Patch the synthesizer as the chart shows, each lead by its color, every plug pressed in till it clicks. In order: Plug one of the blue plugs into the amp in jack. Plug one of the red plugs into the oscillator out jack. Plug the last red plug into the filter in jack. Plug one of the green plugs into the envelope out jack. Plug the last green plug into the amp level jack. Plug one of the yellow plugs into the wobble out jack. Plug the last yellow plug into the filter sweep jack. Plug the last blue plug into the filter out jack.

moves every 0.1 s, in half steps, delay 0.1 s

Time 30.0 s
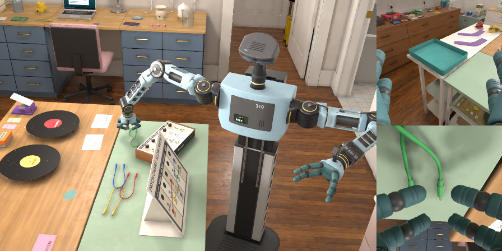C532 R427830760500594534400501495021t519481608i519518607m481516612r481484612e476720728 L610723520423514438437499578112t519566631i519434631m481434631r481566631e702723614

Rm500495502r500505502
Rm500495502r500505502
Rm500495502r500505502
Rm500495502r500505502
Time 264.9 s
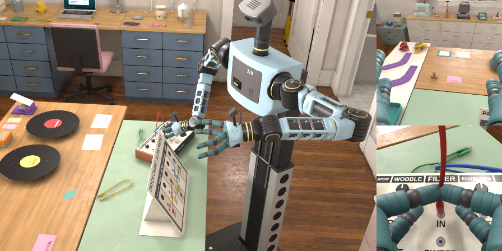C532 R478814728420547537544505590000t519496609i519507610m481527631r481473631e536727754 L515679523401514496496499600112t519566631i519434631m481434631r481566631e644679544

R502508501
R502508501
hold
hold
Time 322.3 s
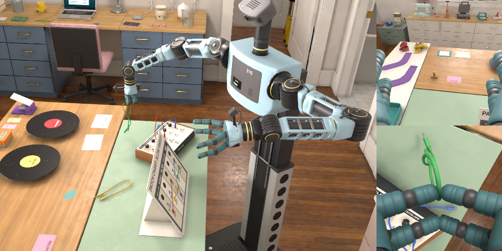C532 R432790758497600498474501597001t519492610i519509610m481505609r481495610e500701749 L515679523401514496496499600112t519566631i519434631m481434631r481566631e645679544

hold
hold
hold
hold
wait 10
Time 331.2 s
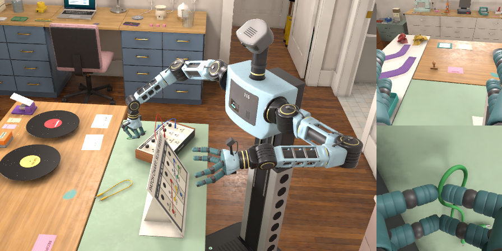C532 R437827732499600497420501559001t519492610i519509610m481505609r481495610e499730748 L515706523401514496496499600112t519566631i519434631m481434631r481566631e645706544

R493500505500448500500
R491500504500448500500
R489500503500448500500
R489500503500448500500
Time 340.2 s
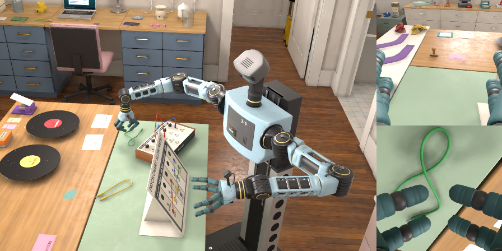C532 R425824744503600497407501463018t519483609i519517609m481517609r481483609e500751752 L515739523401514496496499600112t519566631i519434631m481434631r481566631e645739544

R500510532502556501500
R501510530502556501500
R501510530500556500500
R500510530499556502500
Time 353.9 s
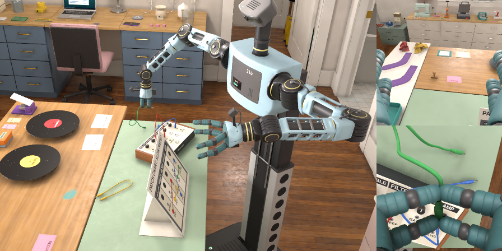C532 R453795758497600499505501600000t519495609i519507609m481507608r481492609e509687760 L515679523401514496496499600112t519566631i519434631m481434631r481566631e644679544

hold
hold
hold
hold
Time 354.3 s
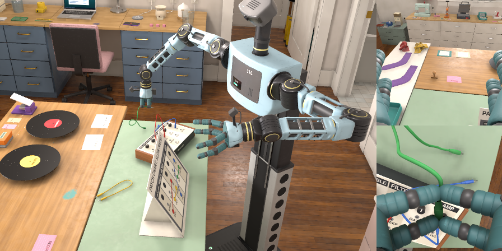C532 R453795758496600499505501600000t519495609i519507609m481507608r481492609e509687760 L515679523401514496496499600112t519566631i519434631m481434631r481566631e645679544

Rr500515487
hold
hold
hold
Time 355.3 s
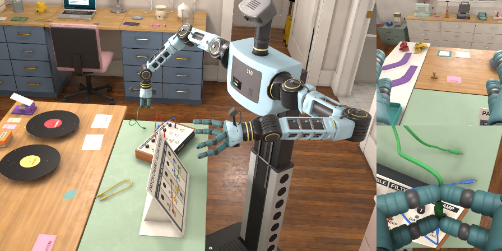C532 R453795758496600499505501600000t519495609i519507609m481507608r481492610e509687760 L515679523401514496496499600112t519566631i519434631m481434631r481566631e645679544

hold
hold
R504496500
R511494497495500502500
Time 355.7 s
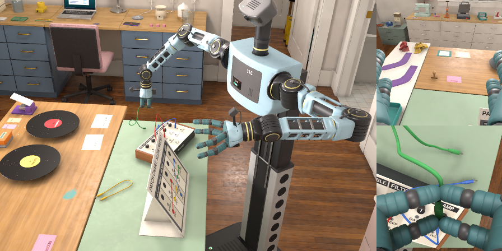C532 R453795758496600499505501600000t519495609i519507609m481507608r481492610e509687760 L515679523401514496496499600112t519566631i519434631m481434631r481566631e645679544

R517490494491502504500
R524488490484502507500
R528484490480504512500
R528482490478506515500m500490492
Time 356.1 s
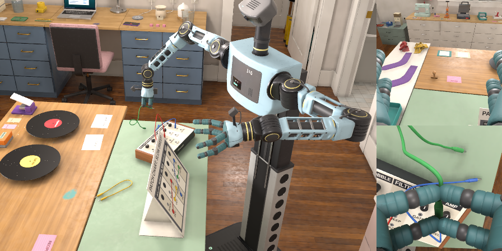C532 R455794756493600493505508600000t519495609i519507609m481504605r481495608e511683761 L515679523401514496496499600112t519566631i519434631m481434631r481566631e645679544

R528480490479510518500i500484486r500511489
R528482490481512522500
R531486490485514524500
R532490488488514525500
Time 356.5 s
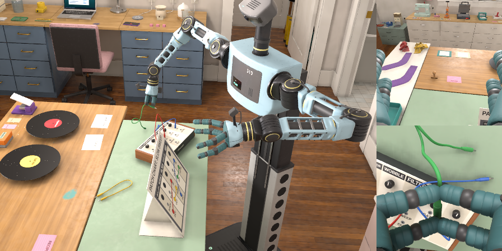C532 R460791754481597483510520598000t519495609i519506609m481504605r481495608e515677763 L515679523401514496496499600112t519566631i519434631m481434631r481566631e645679544

R534494484492514527500
R536498484496512528500
R536500484501510528500
R536500484505508528500
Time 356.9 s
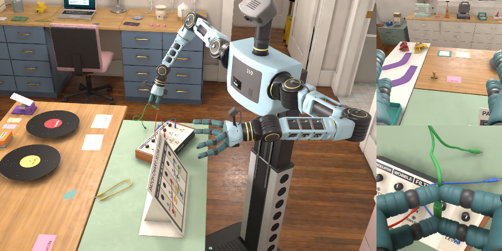C532 R463791752467593482513523596000t519495609i519506609m481504605r481495608e518672765 L515679523401514496496499600112t519566631i519434631m481434631r481566631e644679544

R534500484507506529500
R534498484509502530500
R532498483510500528500
R534498484512500527500
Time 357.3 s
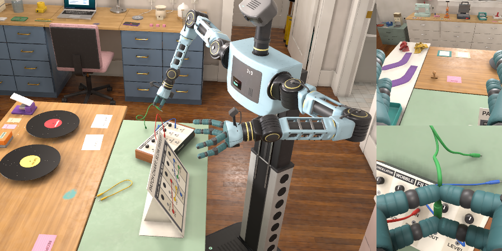C532 R468790749452587487511520597000t519495609i519506609m481504605r481495608e518669764 L515679523401514496496499600112t519566631i519434631m481434631r481566631e645679544

R535498483514500528500
R536500484514500528500
R539500483514500528500
R539502483515500527500
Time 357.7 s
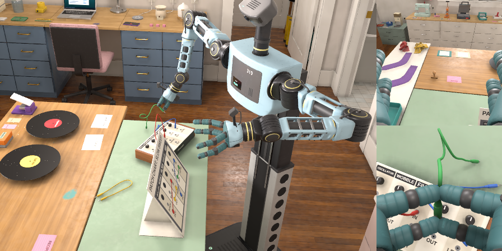C532 R473790747439579493508515599000t519495609i519506609m481504605r481495608e516670763 L515679523401514496496499600112t519566631i519434631m481434631r481566631e645679544

R542504482515500527500
R540506481515502527500
R540506481514502528500
R540508481514504528500
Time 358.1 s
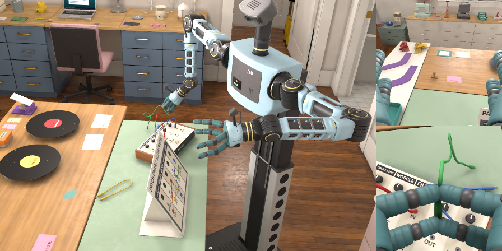C532 R478791745430572499508509599000t519495609i519506609m481504605r481495608e515675763 L515679523401514496496499600112t519566631i519434631m481434631r481566631e645679544

R539508483514506528500
R540510481511508529500
R540510481510510528500
R540514481508510527500
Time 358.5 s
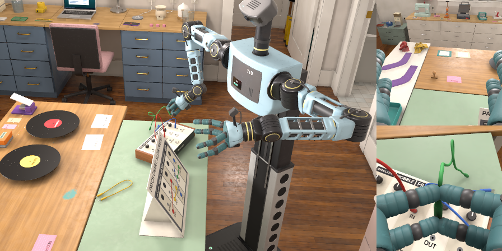C532 R484792742419559507511503599000t519495609i519506609m481504605r481495608e513685763 L515679523401514496496499600112t519566631i519434631m481434631r481566631e645679544

R538516480508512527500
R537520482507514529500
R535522483507516529500
R530528487506516526500
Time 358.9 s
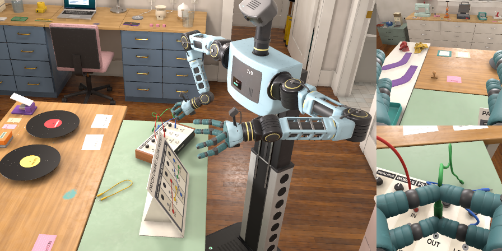C532 R489794740413548513516502599000t519495609i519506609m481504605r481495608e513699761 L515679523401514496496499600112t519566631i519434631m481434631r481566631e645679544

R527530488506516526500
R525534489507518524500
R522534489507518524500
R518530492507516520500
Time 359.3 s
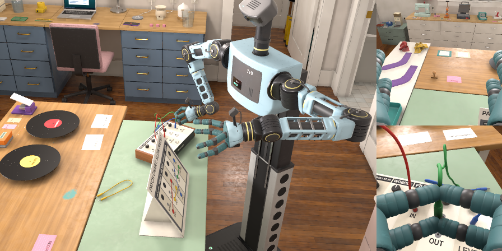C532 R492799738409535522524502597000t519495609i519506609m481504605r481495608e515713756 L515679523401514496496499600112t519566631i519434631m481434631r481566631e645679544

R517522494505514516500
R512514495
R508508498502506505500
R504502500
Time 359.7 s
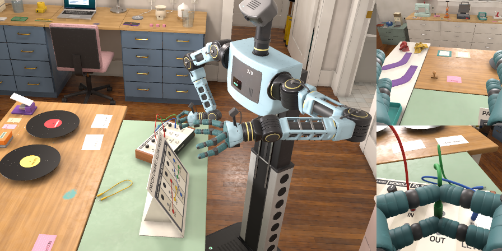C532 R494801737408528528530502595000t519495609i519506609m481504605r481495608e517720753 L515679523401514496496499600112t519566631i519434631m481434631r481566631e645679544

hold
hold
hold
hold
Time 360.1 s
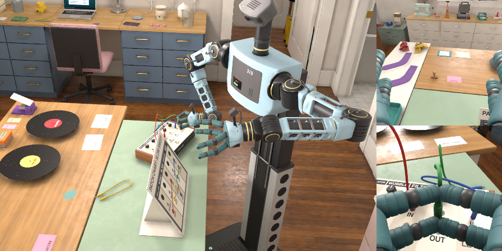C532 R494801737408528529530501595000t519495609i519506609m481504605r481495608e517720752 L515679523401514496496499600112t519566631i519434631m481434631r481566631e645679544

hold
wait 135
R502502501
R501508503
R499516502
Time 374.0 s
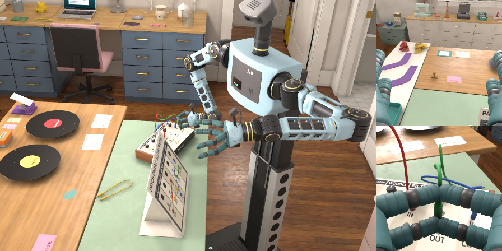C532 R494802737408528529530501595000t519495609i519506609m481504605r481495608e517720752 L515679523401514496496499600112t519566631i519434631m481434631r481566631e645679544

R498524503
R495532504
R495534504
R496532503
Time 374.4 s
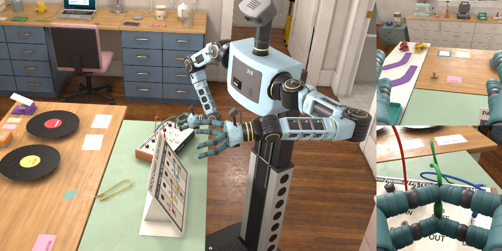C532 R493805738408528529530501595000t519495609i519506609m481504605r481495608e518723751 L515679523401514496496499600112t519566631i519434631m481434631r481566631e645679544

R499524502
hold
hold
hold
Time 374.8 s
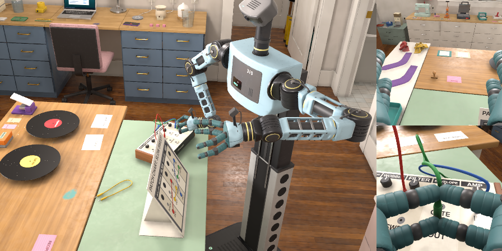C532 R493809738408528529530501595000t519495609i519506609m481504605r481495608e519725749 L515679523401514496496499600112t519566631i519434631m481434631r481566631e645679544

hold
hold
hold
R501500503
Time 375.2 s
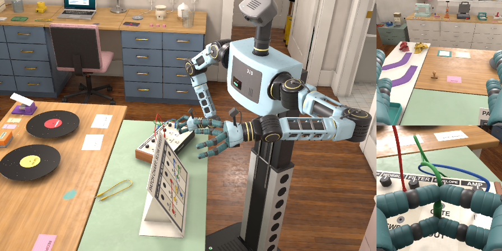C532 R493809738408528529530501595000t519495609i519506609m481504605r481495608e519725749 L515679523401514496496499600112t519566631i519434631m481434631r481566631e645679544

hold
hold
R499500502
hold
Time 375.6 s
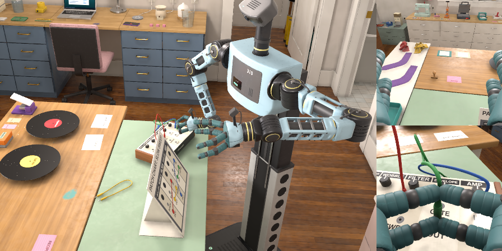C532 R493809738408528529530501595000t519495609i519506609m481504605r481495608e519725750 L515679523401514496496499600112t519566631i519434631m481434631r481566631e645679544

hold
hold
hold
hold
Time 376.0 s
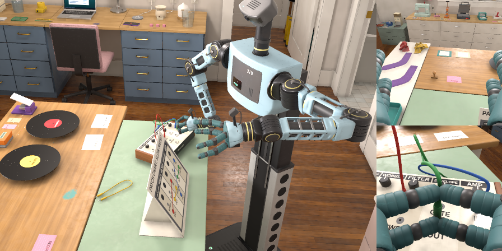C532 R493809738408528529530501595000t519495609i519506609m481504605r481495608e519725750 L515679523401514496496499600112t519566631i519434631m481434631r481566631e645679544

Rt500510492m500496501r500504501
Rm500499503r500500503
Rm500500503r500500503
Rm500500503r500500503
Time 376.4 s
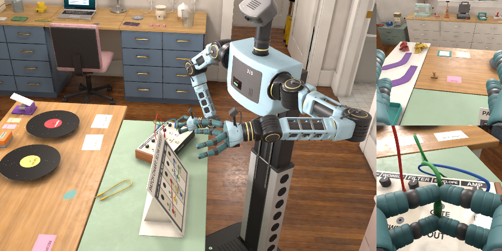C532 R493809738408528529530501595000t519495609i519506609m481505609r481493611e519725750 L515679523401514496496499600112t519566631i519434631m481434631r481566631e645679544

Rm500501503r500500503
Rm500501503r500500503
Rm500501503r500499503
Rm500501503r500498503
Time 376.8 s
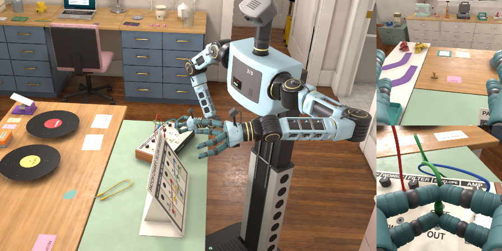C532 R493809738408528529530501595000t519495609i519506609m481507612r481492615e519725750 L515679523401514496496499600112t519566631i519434631m481434631r481566631e645679544

Rm500502503r500498503
Rm500502503r500498503
Rm500502503r500497503
Rm500502503r500497503
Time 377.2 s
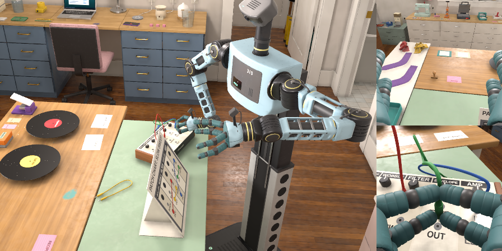C532 R493809738408528529530501595000t519495609i519506609m481509616r481489619e519725750 L515679523401514496496499600112t519566631i519434631m481434631r481566631e645679544

Rm500502503r500497503
Rm500503503r500497503
Rm500503503r500497503
Rm500503503r500497503
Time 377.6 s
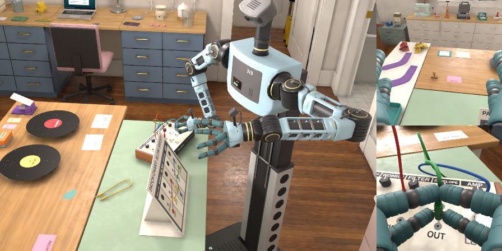C532 R493809738408528529530501595000t519495609i519506609m481512620r481486622e519725750 L515679523401514496496499600112t519566631i519434631m481434631r481566631e645679544

Rm500503503r500497503
Rm500503503r500497503
Rm500503503r500497503
R502504501502500501500m500503503r500496503
R500508500501500503500m500503502r500496502e514508499
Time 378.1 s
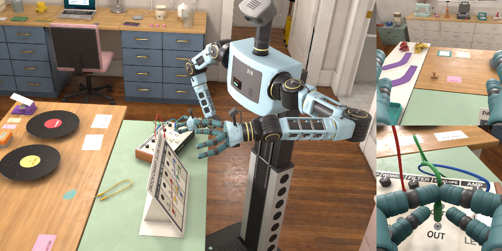C532 R493809738408528529530501595000t519495609i519506609m481516624r481481627e519725749 L515679523401514496496499600112t519566631i519434631m481434631r481566631e645679544

R500512500503500504500m500503502r500496502
R497514501503500506500m500503502r500496502
R496516503505500507500m500503502r500496502e521522491
R495518502505500507500m500503502r500496502
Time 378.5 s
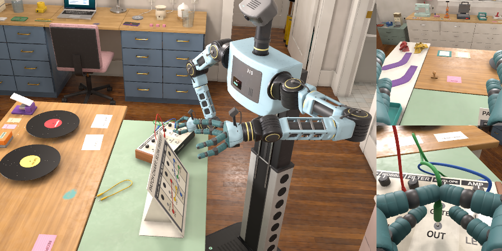C532 R492811738408525529530500595000t519495609i519506609m481520627r481476630e521727748 L515679523401514496496499600112t519566631i519434631m481434631r481566631e645679544

R496516503503500506500m500503502
R496512503m500503502e519514495
R499508502501500503500m500503502
Rm500503502
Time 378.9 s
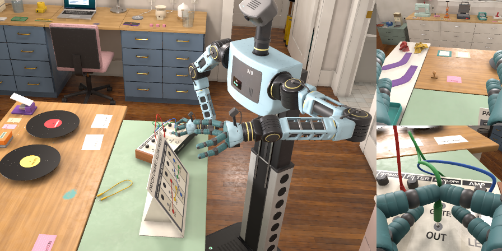C532 R491813738407522530530500595000t519495609i519506609m481523629r481473631e524730747 L515679523401514496496499600112t519566631i519434631m481434631r481566631e645679544

Rm500503502
hold
hold
R501502503
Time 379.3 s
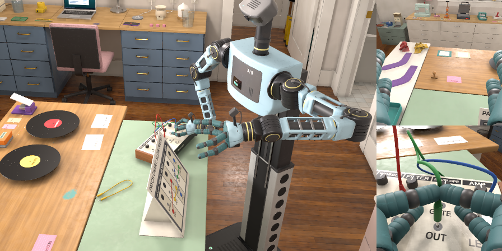C532 R491813738407521530530500595000t519495609i519506609m481527631r481473631e525730747 L515679523401514496496499600112t519566631i519434631m481434631r481566631e645679544

R499506502
R499510502
R501510503
R501510503
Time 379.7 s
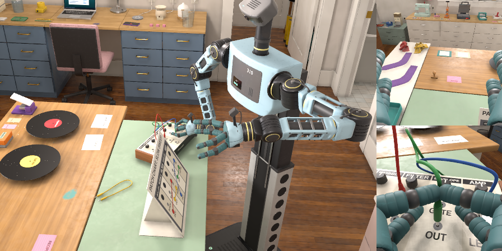C532 R491815738407521530530500595000t519495609i519506609m481527631r481473631e525731747 L515679523401514496496499600112t519566631i519434631m481434631r481566631e645679544

R501510503
R502510501
R502508501
R502506501
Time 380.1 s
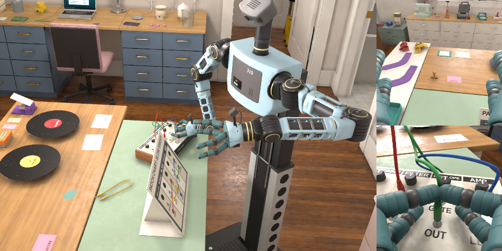C532 R491816738407521530530500595000t519495609i519506609m481527631r481473631e526732746 L515679523401514496496499600112t519566631i519434631m481434631r481566631e645679544

hold
hold
hold
R502500501498500492500
